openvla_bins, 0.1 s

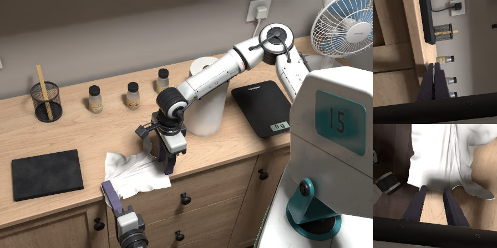R -60 115 1357, -9 65 75, -43 -71 56, 38. L -216 172 1287, -45 -67 59, 6 -68 -73, 2. Camera 1962, 9 -65 -76

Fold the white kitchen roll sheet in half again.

128 124 124 128 128 128 76 128 128 128 128 128 128 0
